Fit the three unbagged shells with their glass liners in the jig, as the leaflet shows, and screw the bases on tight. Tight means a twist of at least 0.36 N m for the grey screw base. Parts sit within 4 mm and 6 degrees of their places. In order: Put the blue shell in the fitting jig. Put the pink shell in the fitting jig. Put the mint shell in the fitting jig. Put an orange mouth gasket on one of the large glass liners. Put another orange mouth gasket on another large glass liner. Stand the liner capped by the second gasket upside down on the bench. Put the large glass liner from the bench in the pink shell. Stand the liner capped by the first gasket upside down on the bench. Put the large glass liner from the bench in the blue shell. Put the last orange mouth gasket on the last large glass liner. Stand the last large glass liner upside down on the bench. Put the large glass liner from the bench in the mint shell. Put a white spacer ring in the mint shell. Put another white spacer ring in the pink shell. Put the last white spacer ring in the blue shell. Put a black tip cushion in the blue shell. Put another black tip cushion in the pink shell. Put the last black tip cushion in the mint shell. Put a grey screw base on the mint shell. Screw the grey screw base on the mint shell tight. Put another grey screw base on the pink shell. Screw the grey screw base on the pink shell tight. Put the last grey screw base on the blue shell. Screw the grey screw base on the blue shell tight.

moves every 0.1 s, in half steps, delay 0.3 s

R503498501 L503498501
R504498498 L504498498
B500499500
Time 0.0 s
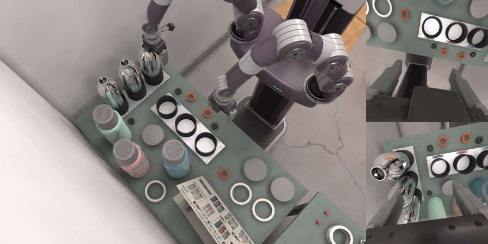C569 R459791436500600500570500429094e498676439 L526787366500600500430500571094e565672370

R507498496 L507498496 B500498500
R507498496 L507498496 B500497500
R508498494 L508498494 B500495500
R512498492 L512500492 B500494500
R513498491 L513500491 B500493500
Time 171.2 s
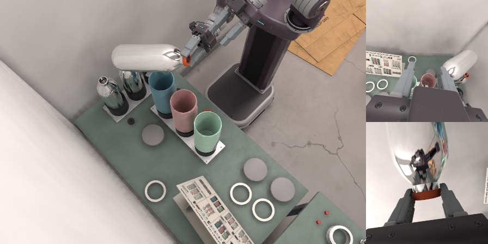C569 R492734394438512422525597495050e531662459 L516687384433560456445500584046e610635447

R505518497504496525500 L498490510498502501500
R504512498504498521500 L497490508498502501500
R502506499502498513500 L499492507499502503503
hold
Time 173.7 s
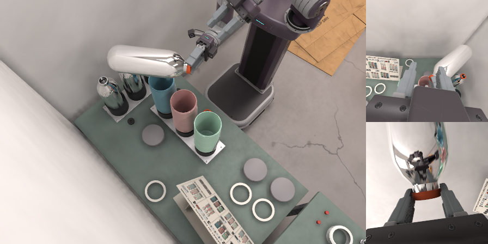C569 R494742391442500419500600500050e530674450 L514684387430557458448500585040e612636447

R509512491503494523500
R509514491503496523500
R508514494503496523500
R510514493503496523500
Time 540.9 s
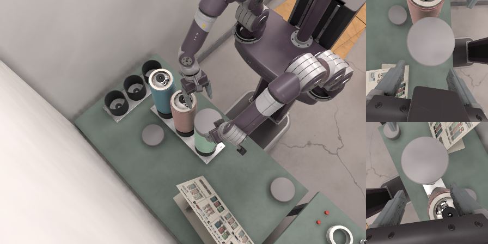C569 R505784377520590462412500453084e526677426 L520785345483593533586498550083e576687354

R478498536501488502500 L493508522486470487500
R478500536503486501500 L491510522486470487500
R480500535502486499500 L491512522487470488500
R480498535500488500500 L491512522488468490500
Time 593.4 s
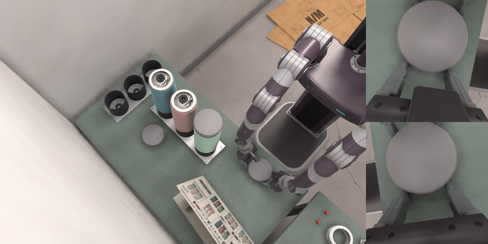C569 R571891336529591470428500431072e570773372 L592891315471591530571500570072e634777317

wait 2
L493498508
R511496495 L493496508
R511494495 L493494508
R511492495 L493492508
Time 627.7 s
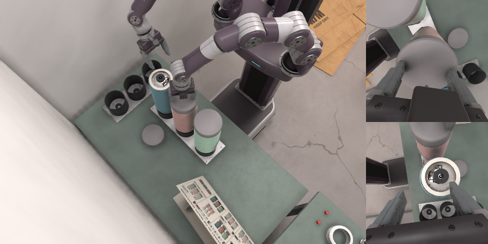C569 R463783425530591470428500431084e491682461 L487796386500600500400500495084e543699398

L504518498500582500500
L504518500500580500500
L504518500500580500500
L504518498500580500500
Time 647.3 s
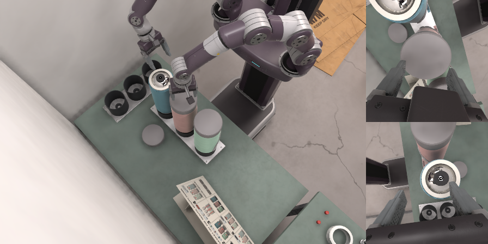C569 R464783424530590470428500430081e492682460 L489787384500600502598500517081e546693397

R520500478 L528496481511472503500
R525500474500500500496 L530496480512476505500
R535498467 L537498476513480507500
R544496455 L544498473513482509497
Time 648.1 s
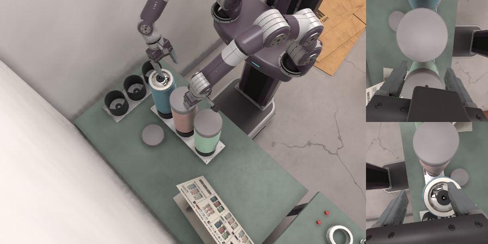C569 R474783413530591470428500430077e498680455 L501784376489598516583500556074e558686390

R549496446 L544496475515490512500
R533498468 L528498485511494508503
R515498486 L513498495
L503500501500500500495
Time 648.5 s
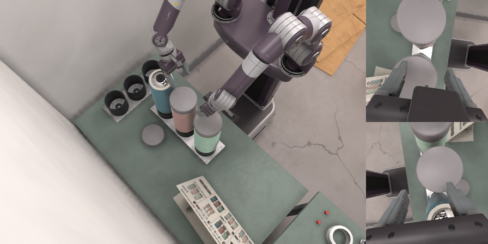C569 R487783399529591470428500430073e504679449 L512784369476593527575500566074e568684384

hold
hold
L503498501
hold
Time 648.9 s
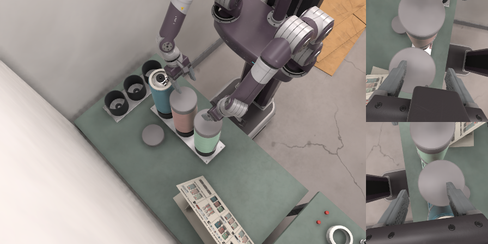C569 R491782394529591470428500430073e506679447 L516784367471591531573500568071e571684382

hold
hold
hold
hold
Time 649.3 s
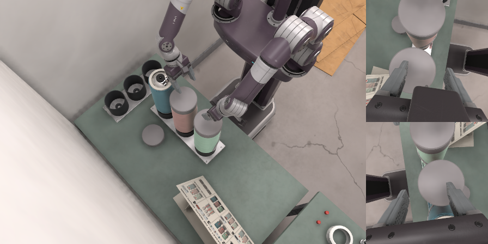C569 R491782394529591469428500430073e506679447 L516784367471591531573500568072e571684382

hold
L502500504
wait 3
B502498500
B509492500
B519484500
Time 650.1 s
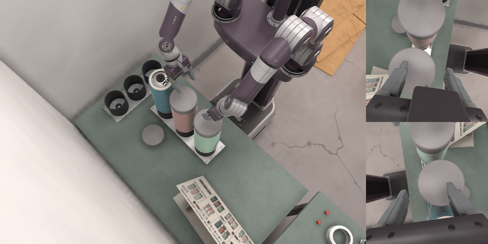C569 R491782395529591469428500430073e506679447 L516784367471591531573500568072e570684382

B529476500
L487502502501500497500 B538470500
L491502500 B544465500
B547461500
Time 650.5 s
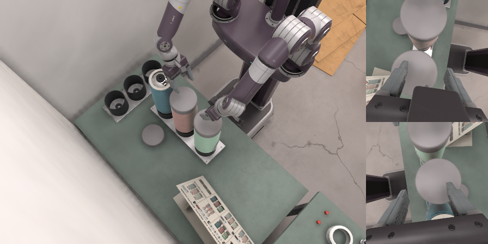C569 R487782394529591469428499430073e501679446 L513784367471591531573501568072e565684382

B548460501
B548461501
B545464500
B540468500
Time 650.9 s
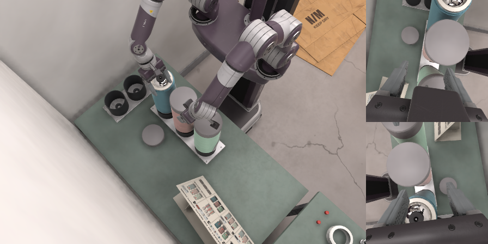C569 R463783392529591469428500430073e478679444 L488784364472591531573499568072e542684380

B532474500
B524481500
B514489500
hold
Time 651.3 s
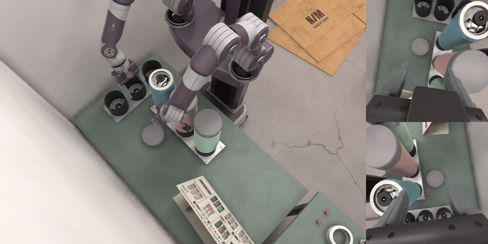C569 R437783390530590469428500430073e453679442 L463784362472591531573499568072e518684378

hold
R507498501
hold
hold
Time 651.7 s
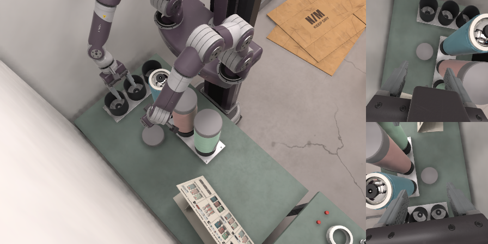C569 R429783389530590469428500430073e445679442 L454784362472591531573499568072e509684377

hold
hold
hold
hold
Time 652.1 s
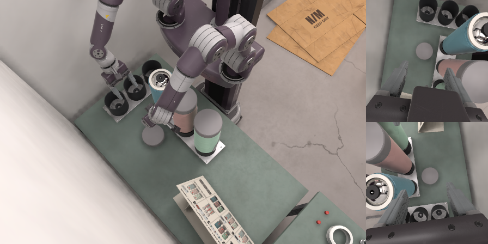C569 R430783389529591469428500430073e445679441 L455784361472591531573499568072e509684377

R501508502e499510498 L501508502e499510498
R500524500e499526498 L500524500e499526498
R500540500e499540498 L500538500e499540498
R501544502e499544498 L501544502e499544498
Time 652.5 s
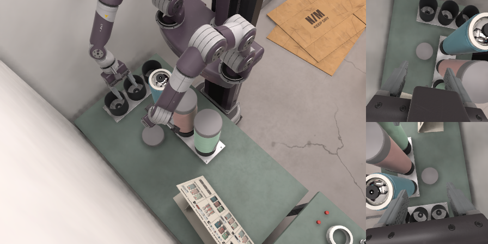C569 R430782389529591469428500430073e445679441 L455784362472591531573499568072e509684377

R502542504e499544498 L501544502e499544498
R504532503e501538502 L504534503e501540502
R503518501 L503516501
hold
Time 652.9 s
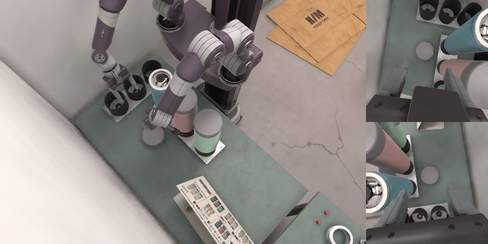C569 R430790389529591469428500430073e444687441 L455792361472591531573499568072e509691377

hold
hold
L501500502
hold
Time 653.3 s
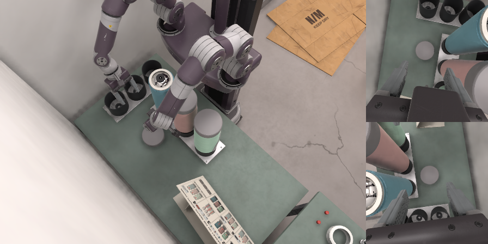C569 R430795389529590469428500430073e445691441 L455796361472591531573499568072e509696377

R501504502 L501506502
R503514501 L501516502
R503532501 L501532502
R502550499 L502548504
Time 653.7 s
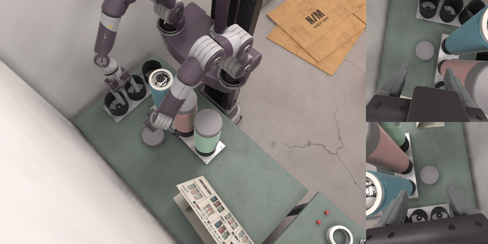C569 R430795389529591469428500430073e444692441 L455797361472591531573499568072e509696377

R504560498 L502558504
R506562499 L501562502
R505564502 L503564501
R504566503 L504564503
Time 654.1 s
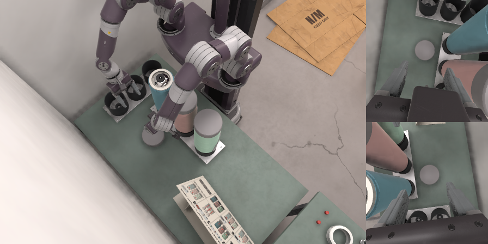C569 R430804389530590469429500430073e442695438 L455805362472591531573499568072e506700374

R501566502 L504564503498498501500
R498564501 L502564504
R500562500 L502562504
R501562502 L503564501
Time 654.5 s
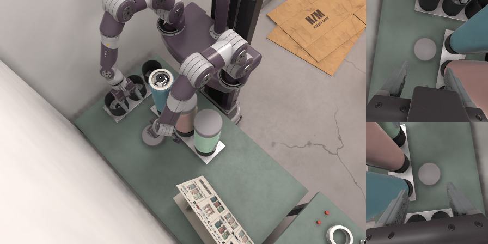C569 R431818388530590470429500430073e437704432 L455819362472591531573499568072e501709370

R503564501 L503564501
R502566499 L502564504
R502564499 L500564504
R502564499 L499564503498498501500
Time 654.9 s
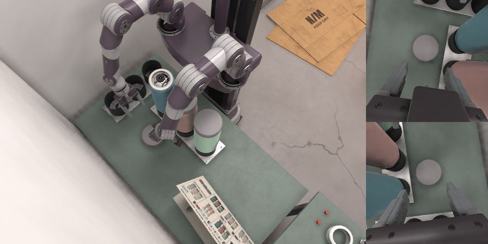C569 R430832388530590470429500430073e432715427 L455834362472591531573499568072e497719367

R502564499 L500562500
R503564501 L504562500
R503564501 L504562500
R503566501 L504562500
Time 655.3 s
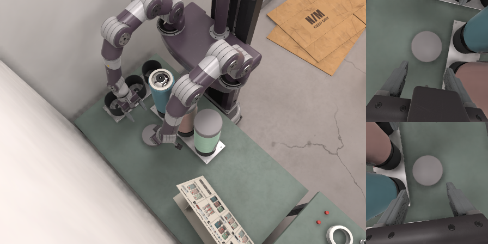C569 R431847388530590470429500430073e429728423 L455848363472591531573499569072e494731364

R502566499 L503564501
R502564499 L501564502
R499562498 L501562502
R499560498 L501560502499498503500
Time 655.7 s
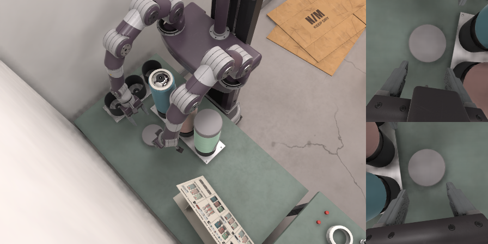C569 R431862388530591470429500430073e427741421 L455862362472591531573499569072e492744362

R500546500 L501546502e495546496
R502530499 L501530502
R503516501 L503514501
hold
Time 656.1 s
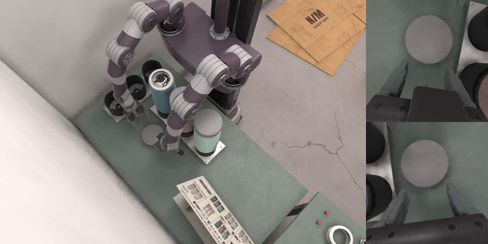C569 R431874387530590470429500430073e426755420 L455875363471591531572500569072e491758362

L500498500
hold
hold
hold
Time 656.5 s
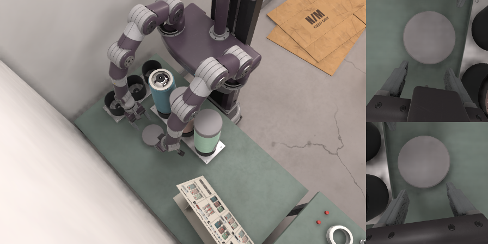C569 R431879387529590469428500430073e427760420 L455879363470591530572500569072e491761361

hold
L500498500
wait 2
R501504502 L499504503
R501512502502502499500 L497510504499500498500
R501520502 L497518504
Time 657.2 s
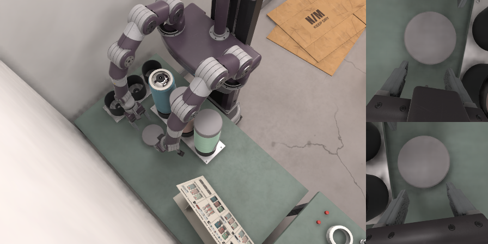C569 R431879387529591469428500430073e427760420 L455879363470591530572500569072e491762361

R502524499 L499522503
R504526498 L501524502
R504526500 L501524502
R503524501 L499524503
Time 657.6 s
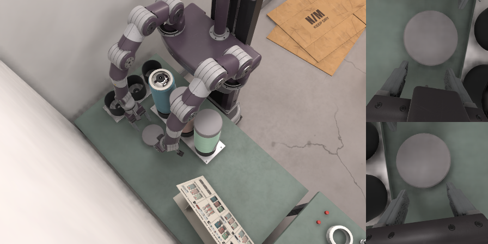C569 R431881387530591470428501431073e426762419 L454881363471591530572500569072e490764361

R502522499 L498522505
R502518499 L499520503
R504514498 L499516503
R504510500 L499508503
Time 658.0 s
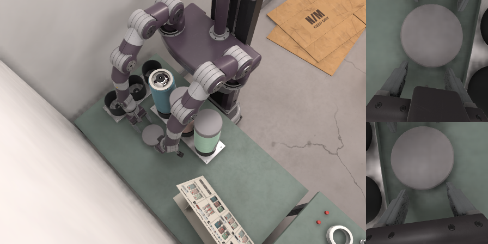C569 R431887387530591470428501431073e427768419 L454887363471591530572500569072e490770362

R504506500 L500502504
R504500498 L498500505
R505498497
L499498503
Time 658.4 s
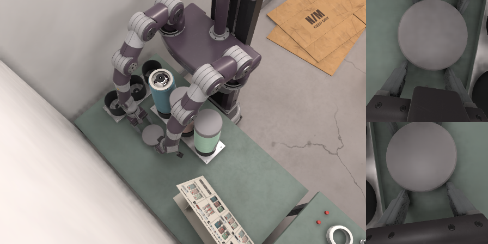C569 R432891387530591470428501431073e428772419 L454891364471591530572500569072e490773362

R504500498 L499498503
R504498498 L497498504
R505498497
L497498504
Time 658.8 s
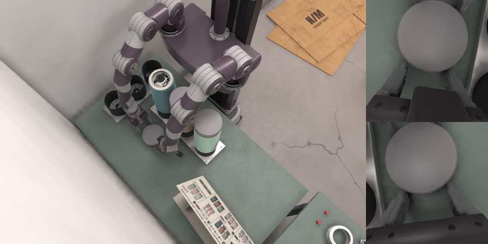C569 R432891386529591470428501431073e428772419 L453891364471591530572500570072e490774363

hold
hold
hold
R505498497 L496498506
R507498496 L495498507
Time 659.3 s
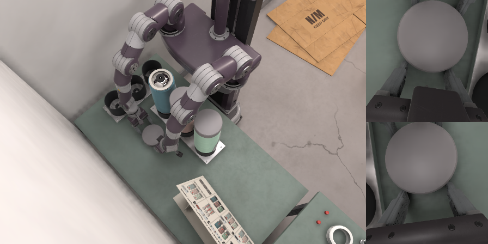C569 R432891386529591470428500431073e428772419 L453891364472591530572500569072e489774363

R508498494
L493498508
hold
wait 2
L495498507
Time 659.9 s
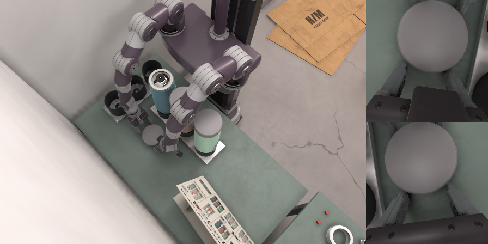C569 R432891386529591471428500431073e429772418 L453891364472591529572500569072e489773363

L495496507
R508496494
R508492494 L493494508
R508490494 L493490508
R508488494 L493488508
R509484495 L493486508
